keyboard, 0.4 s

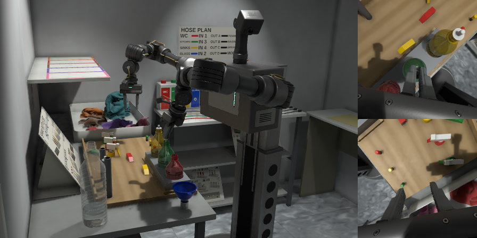R -241 474 1790, 0 99 -11, -100 0 2, 50. L -44 495 1422, -33 91 24, 59 -1 81, 8. Base. Camera 695, 1 29 96, 100 -2 0

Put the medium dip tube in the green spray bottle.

L> d1 f2 x2
